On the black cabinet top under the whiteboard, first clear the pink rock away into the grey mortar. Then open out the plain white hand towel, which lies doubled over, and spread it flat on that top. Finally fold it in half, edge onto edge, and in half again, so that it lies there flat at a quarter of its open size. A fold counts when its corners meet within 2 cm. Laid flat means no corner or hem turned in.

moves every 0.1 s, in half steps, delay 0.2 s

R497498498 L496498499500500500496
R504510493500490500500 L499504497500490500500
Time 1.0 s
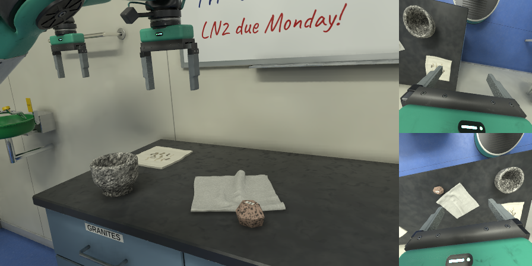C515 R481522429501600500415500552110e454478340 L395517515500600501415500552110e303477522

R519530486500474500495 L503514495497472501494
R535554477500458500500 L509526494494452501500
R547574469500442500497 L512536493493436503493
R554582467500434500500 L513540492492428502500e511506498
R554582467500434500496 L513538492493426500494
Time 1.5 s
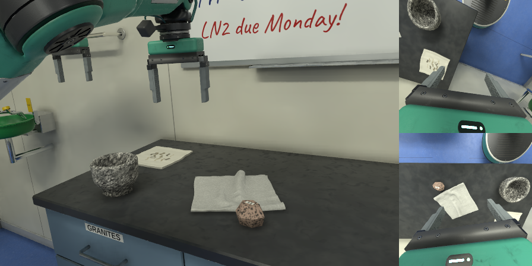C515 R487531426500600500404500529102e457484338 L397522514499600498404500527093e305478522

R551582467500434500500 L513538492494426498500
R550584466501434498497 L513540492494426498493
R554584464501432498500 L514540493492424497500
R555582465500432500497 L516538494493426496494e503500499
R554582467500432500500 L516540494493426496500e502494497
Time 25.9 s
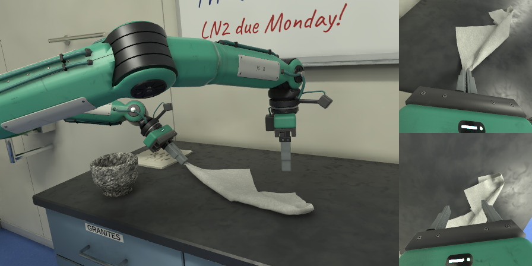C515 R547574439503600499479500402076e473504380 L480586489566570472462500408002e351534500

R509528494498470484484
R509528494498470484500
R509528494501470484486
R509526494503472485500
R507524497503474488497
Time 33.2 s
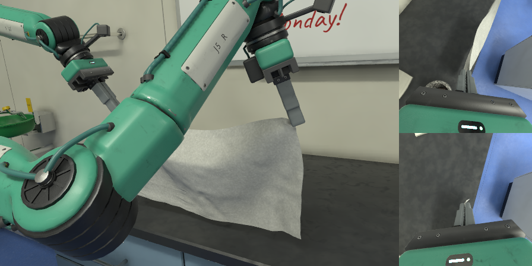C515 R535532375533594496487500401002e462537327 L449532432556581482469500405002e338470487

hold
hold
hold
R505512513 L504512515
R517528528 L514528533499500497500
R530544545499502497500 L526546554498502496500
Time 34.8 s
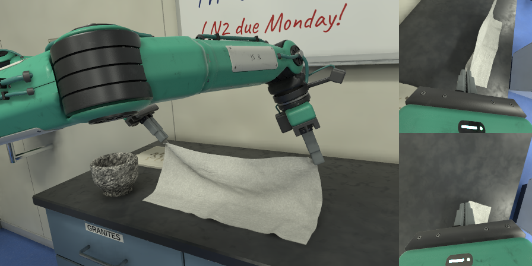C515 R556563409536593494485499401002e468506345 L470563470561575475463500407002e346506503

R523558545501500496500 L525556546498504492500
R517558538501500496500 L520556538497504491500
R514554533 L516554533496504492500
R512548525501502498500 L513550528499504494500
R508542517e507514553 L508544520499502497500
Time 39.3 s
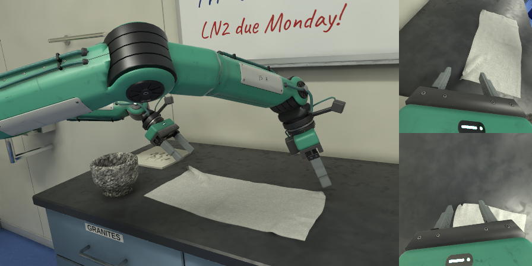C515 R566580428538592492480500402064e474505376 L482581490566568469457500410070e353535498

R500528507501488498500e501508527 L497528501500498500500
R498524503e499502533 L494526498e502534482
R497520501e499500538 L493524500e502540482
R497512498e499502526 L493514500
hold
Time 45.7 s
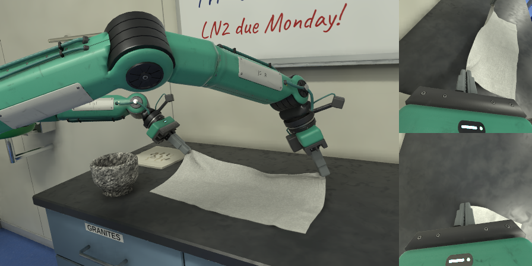C515 R568579433541591499496500400001e472500381 L483580492569566471461500408002e352537499

R492404509499504497500 L498404518499496497500
R490404508499506497500 L496406517498496496500
R490406508 L495408521498496496500
R489408509500504500500 L497410522498496496500
R490414508499506497500 L498414521501496496500
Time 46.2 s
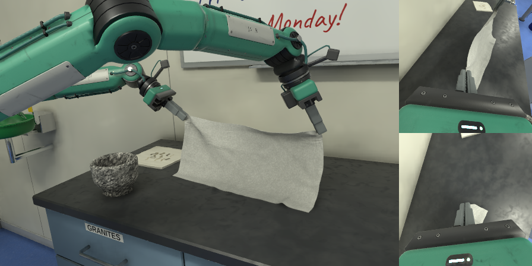C515 R566550435543590497492500400001e468489380 L484551498572564473465500406002e351524501

R490430508 L497430515501496496500
R492450504 L496452509
R494474501 L497474505
L496492499500498500500
hold
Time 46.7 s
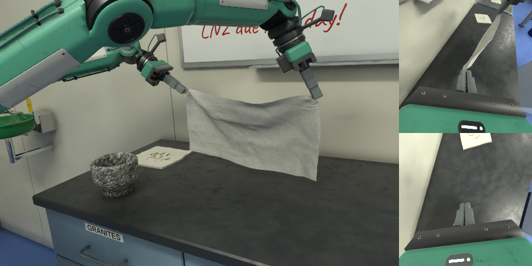C515 R564532437544590496489500401001e465482383 L484532502575562474467500405002e352514497

hold
R496496499
hold
hold
hold
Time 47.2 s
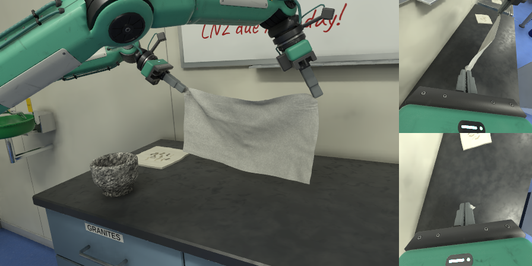C515 R564532437543590495489500401001e465482383 L484532502575562475468500405002e352513497

hold
hold
hold
hold
hold
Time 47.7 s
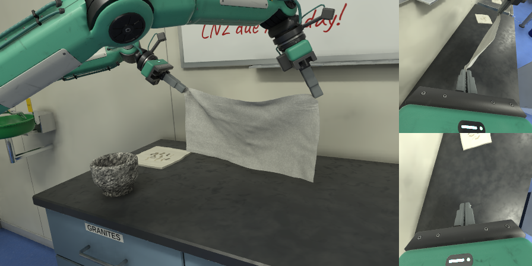C515 R564532437543590495489500401001e465482383 L484532502575562475468500405002e352513497

hold
hold
hold
hold
hold
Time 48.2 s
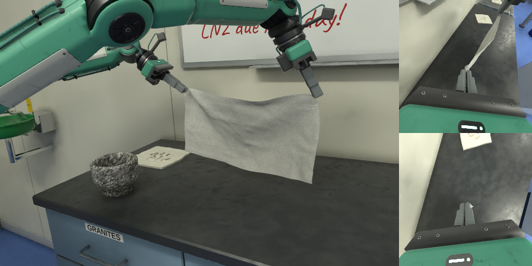C515 R564532437543590495489500401001e465482383 L484532502575562475468500405002e352513497

hold
hold
hold
hold
hold
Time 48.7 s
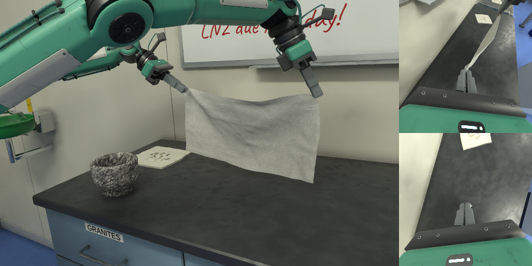C515 R564532437543590495489500401001e465482383 L484532502575562475468500405002e352513497

hold
hold
hold
hold
hold
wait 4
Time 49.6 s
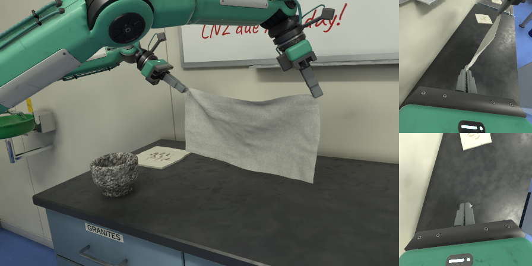C515 R564532437543590495489500401001e465482383 L484532502575562475468500405002e352513497

hold
hold
hold
hold
hold
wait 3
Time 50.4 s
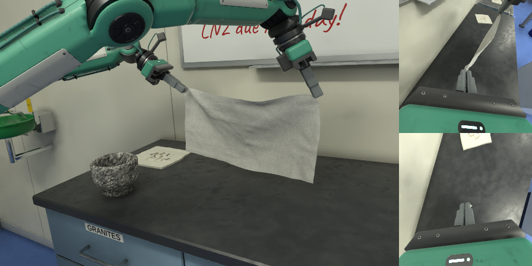C515 R564532437543590495489500401001e465482383 L484532502575562475468500405002e352513497

hold
hold
hold
hold
hold
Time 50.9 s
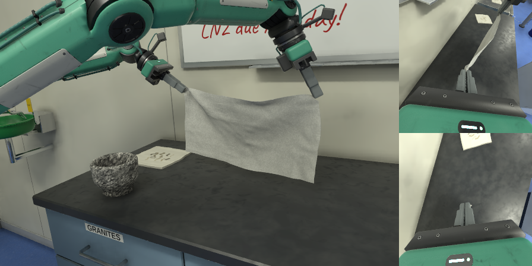C515 R564532437543590495489500401001e465482383 L484532502575562475468500405002e352513497

hold
hold
hold
hold
hold
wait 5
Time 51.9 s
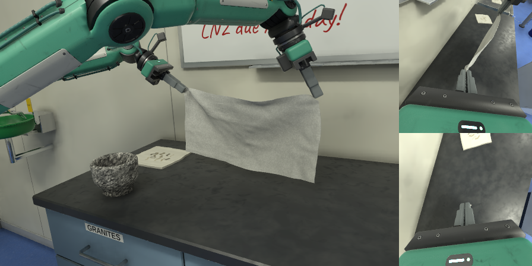C515 R564532437543590495489500401001e465482383 L484532502575562475468500405002e352513497

hold
hold
hold
hold
hold
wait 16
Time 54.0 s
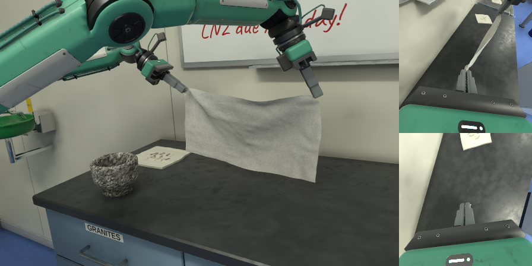C515 R564532437543590495489500401001e465482383 L484532502575562475468500405002e352513497

hold
hold
R485512483501504503500 L482512483501502503500
R473528465 L469528467502502504500
R462542450501506506500e499498444 L457542454503504507500
R454554440502506508500e498500438 L448552445503506509500
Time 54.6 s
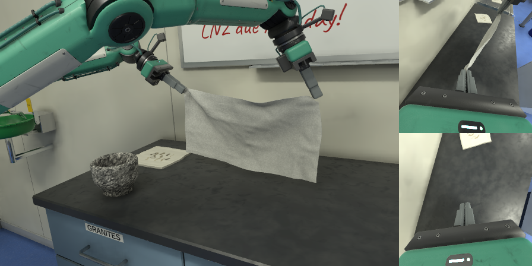C515 R564534435543590495488500401001e465482381 L483534501574563475468500405002e351514499

R453562441502506508500 L449560446503506509500
R455564445500506507500 L454564447502504508500
R456562451501506506500 L455564448502504508500
R456562451501506506500 L456562451503504507500
R453562449502506508500 L454562450504504508500
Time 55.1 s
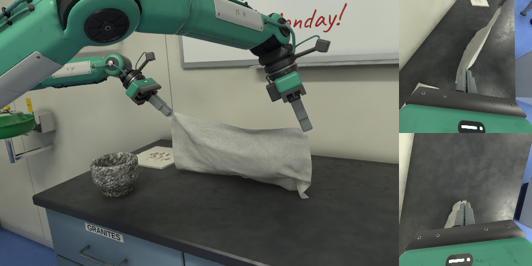C515 R553549421537593494483500402001e464482362 L471549487568568474464500407002e341516512

R454560450502506508500 L456560451504504508500
R463550458501504506500e497520464 L463550458503504507500
R471536471501504503500 L472536469
R483516486 L484518484501502503500
R492504494499500502500
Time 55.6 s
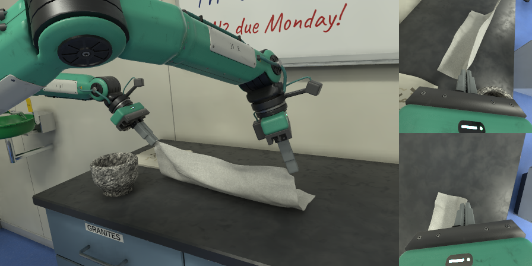C515 R542567407531595493478501403001e463489346 L460567474562574474461500408002e337517516

hold
hold
hold
hold
R497494498
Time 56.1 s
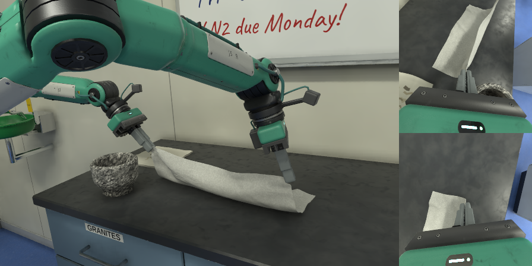C515 R540570406530595493477500403001e462489344 L459570472561575473460500408002e337517516

hold
R497496498
hold
L498498499
hold
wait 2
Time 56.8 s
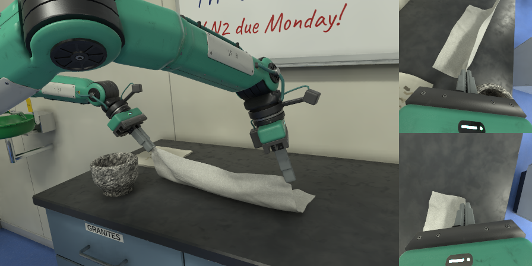C515 R540569405530595493477500403001e462489344 L459569472561575473460500408002e337517516

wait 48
R514496512 L509498511
R533498527501502498500 L525498524
R549506545499502497500 L542506538499502497500
R560514558499502497500 L551516549498504496500
R555530561499502497500 L548532554498504496500
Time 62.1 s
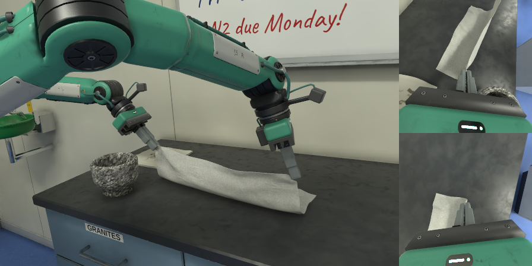C515 R545569409530595493476500403001e464490349 L463569476561574473459500409002e339519514

R543542554499502497500 L539544553499502494500
R531548540501502496500 L530550542499502494500
R520550528501502496500 L520552528498502496500
R514546519501502496500e512532554 L511550519499502497500
R509540516 L507542514
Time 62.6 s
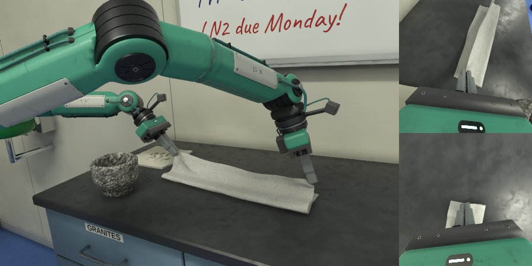C515 R558581424532594491474500403001e471496372 L475581489563572469456499410002e347534506

R505530511 L505532511
R503524507 L502526504
R499514502 L499514502
hold
R497498498
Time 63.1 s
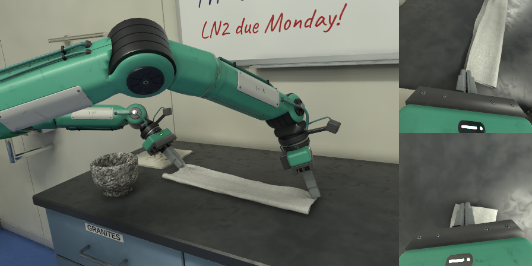C515 R561591428533594491473500404001e473503381 L478591492563571468455500410002e350542500

hold
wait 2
R497476498 L490484493
R497462498 L487472487
R497474501 L488480489
R501498506 L492498494
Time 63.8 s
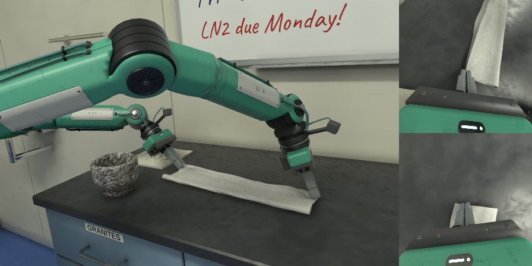C515 R561590428533594491473500404001e473502381 L477591492563571469456500410002e350542501

R504518508 L497512498
R503526507 L499518502
R501516503 L497510501
hold
hold
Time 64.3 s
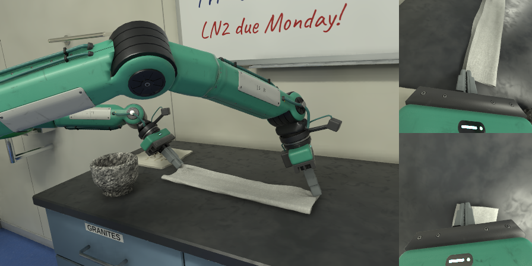C515 R562591429533594491473500404001e473504383 L477591491563571469455500410002e349542502

L496498499
hold
hold
R496496499500500500519 L496496499500500500518
hold
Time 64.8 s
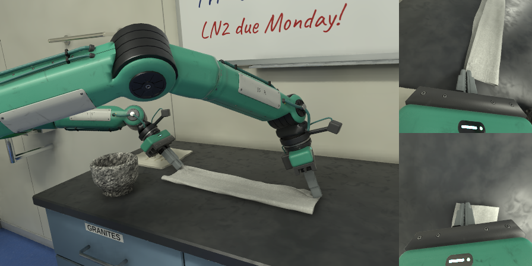C515 R563591429533594491473500404001e473505383 L476592491563571469455500410002e349543502

hold
hold
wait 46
R497494498 L497494498
R497476498 L497476498
R493456496500502500531 L495456497501500498531
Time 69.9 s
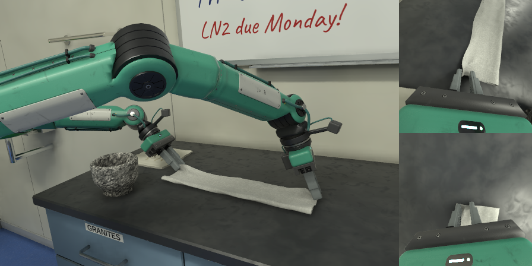C515 R562591429533594491473500404020e473505383 L476592491563571469455500410020e349543502

R488450489501514503500 L490448493502500501500
R482458483503524507540 L486452488502500504540
R479466481505530511536 L484456484502502504533
R479470478505532511534e498492503 L484458484502502504529
R481474482503524507500 L485468487502500504500
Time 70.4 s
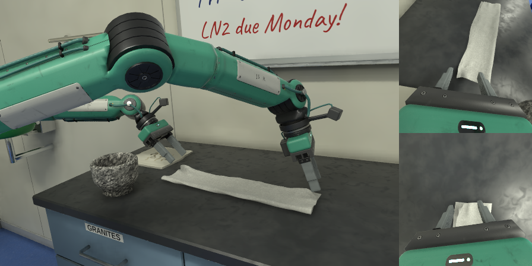C515 R561582427529595489464500407066e472500381 L475582490562572469456500410071e348536505

R483480489502516504500 L488478489
R490488493501510503500 L492486494
hold
R497498501500500500500
hold
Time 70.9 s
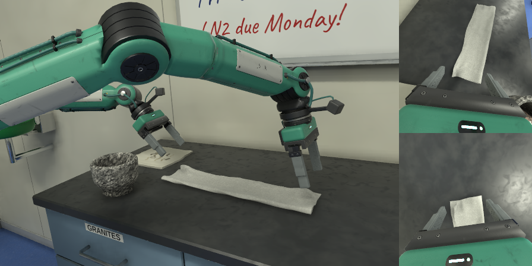C515 R557577423521597487446500416100e471497379 L473575487560574470455500411100e346530507

R497496498
hold
R497498501500500500472
R503510507497498493500
R508522513491496484460
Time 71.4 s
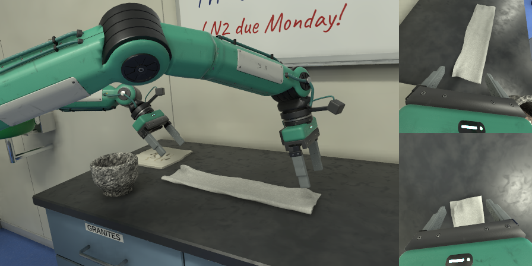C515 R557577424520597487446500416100e471498379 L473575487560574470455500411100e346530507

R514532519487494479460
R516538523486492478461
R510536517490494483500
R504528508497498491500
R500524500
